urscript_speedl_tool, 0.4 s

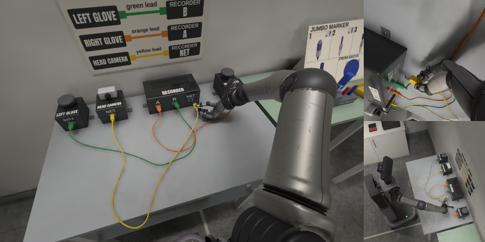R 70 517 508, -98 7 16, 5 99 -11, 9, tips 13 26 105, 20 47 106, 5 49 106, -8 36 47. Base. Head -26 50. Camera 569, 0 76 65, 100 0 0

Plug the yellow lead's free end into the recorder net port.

speedl(in_tool([0.002, 0.000, 0.002, 0.00, 0.00, 0.00]), a=5)
rq_move(255)
set_thumb([-0.003, -0.001, 0.000])
set_index([0.000, 0.000, 0.000])
set_middle([0.000, 0.000, 0.000])
set_ring([0.000, 0.000, 0.000])
set_base([0.000, 0.000, 0.000])
set_head([0.00, 0.00])
